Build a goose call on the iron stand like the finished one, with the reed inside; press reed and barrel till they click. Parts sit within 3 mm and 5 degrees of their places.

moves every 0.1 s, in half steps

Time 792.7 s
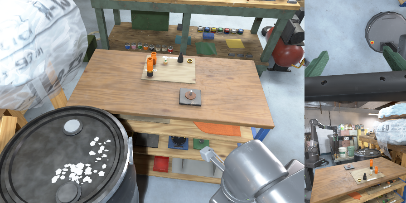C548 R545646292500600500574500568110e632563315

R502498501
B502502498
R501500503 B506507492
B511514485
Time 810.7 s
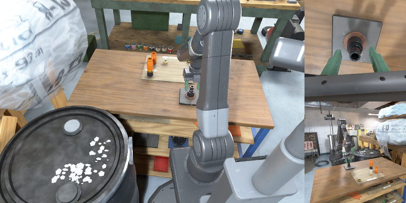C548 R554701457500600500599500511057e548571399

hold
hold
R498486499
R498464499
R501452512
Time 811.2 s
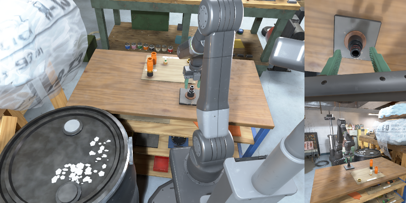C548 R554696458500600501599500511057e548570396

R505454536
R505468564
R507482589
R509494604
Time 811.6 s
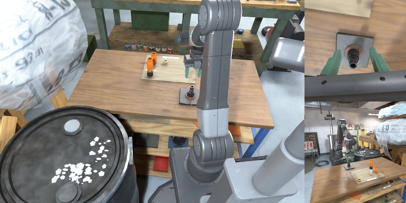C548 R555690474500600500599500511057e549572400

R512500607
R511500609
R509500608
R507504607
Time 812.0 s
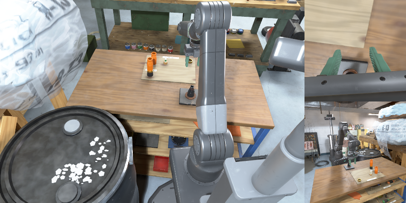C548 R558691498500600500599500511057e549582417

R507510607
R508518605
R511526604
R510536600
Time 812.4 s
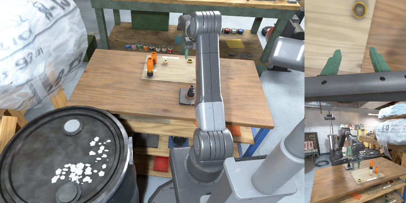C548 R559695518500600500599500511057e550598434

R509548595
R507548579
R507538556
R503520532
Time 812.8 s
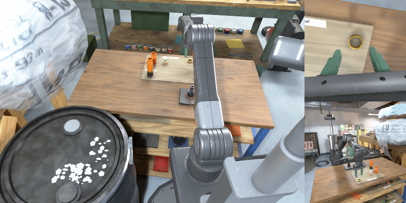C548 R561705537500600500599500511057e550617448

R501508512
hold
hold
hold
R499522497
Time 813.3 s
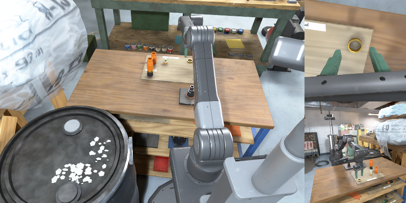C548 R562706538500600500599500511057e550620449

R500546496
R501548498
R501532498
R501516498
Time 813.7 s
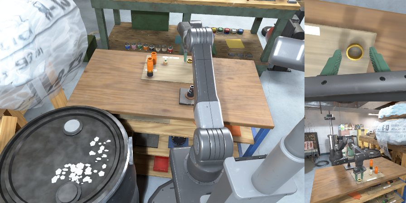C548 R562715538500600500599500511057e550623451

hold
hold
hold
R499498497500500500460
R499498497500500500460
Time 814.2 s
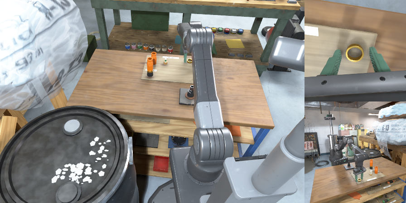C548 R562715538500600500599500511057e550624451

R499498497500500500460
R501498498500500500460
R501498498500500500466
hold
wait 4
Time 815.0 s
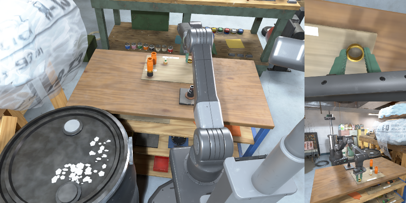C548 R562715538500600500599500511034e550624451

R499474497
R498448495
R499422484
R499414473
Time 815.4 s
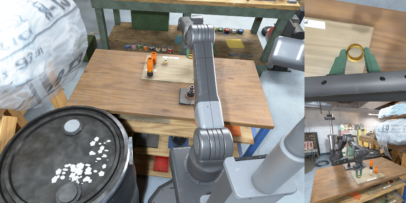C548 R562703536500600500599500511034e550618448

R497416454
R494434433
R492458414
R491480403
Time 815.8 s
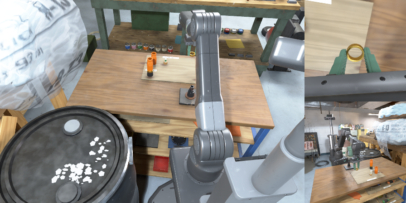C548 R560691520500600501599500511034e550600436

R490492398
R491496401
R489496402
R487496401
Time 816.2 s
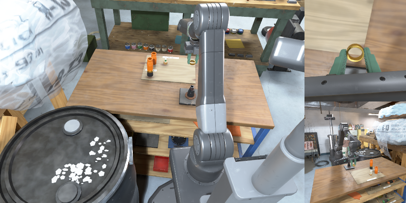C548 R558691499500600501599500511034e549585421

R488498399
R491500396
R494500395
R494500395
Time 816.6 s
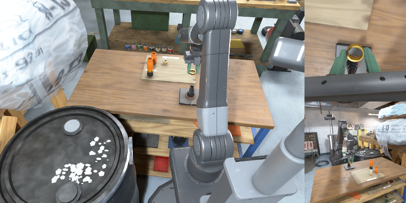C548 R556691479500600501599500511034e549575406

R490500400
R488500408
R492502428
R494502451
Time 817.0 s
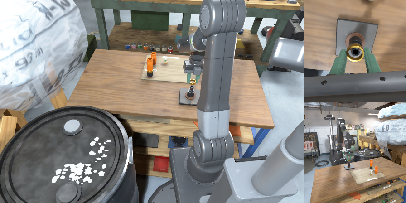C548 R553692459500600500599500511034e549569393

R496500476
hold
R501500498
hold
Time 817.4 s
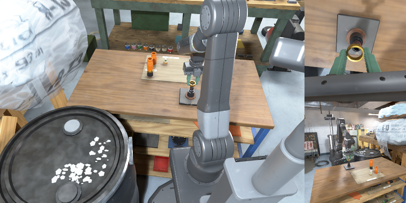C548 R553692457500600500599500511034e549568391

hold
hold
R503510499
R504520500
R504528500
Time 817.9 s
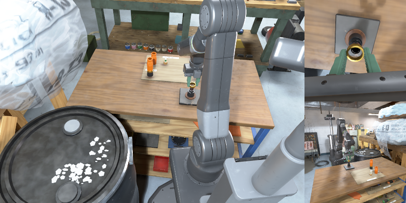C548 R553694457500600500599500511034e549569393

R501528498
R501526498
R501522498
R501518498
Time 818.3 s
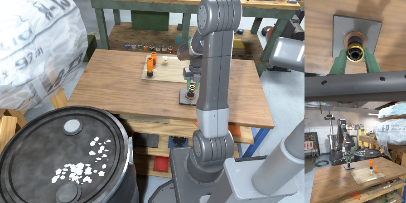C548 R554701457500600500599500511034e548571398

R501514498
R500512500
R500510500
R498508499
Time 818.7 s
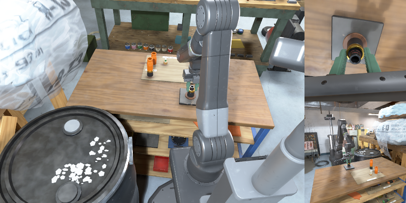C548 R554703458500600500599500511034e547572400

R499506497
hold
R501500498
hold
hold
R501500498500500500516
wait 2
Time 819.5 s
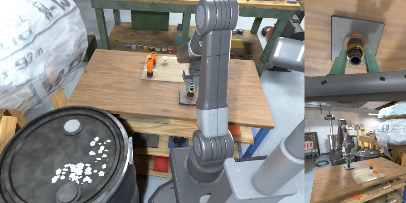C548 R554704458500600500599500511034e547572401

hold
hold
hold
R501486498
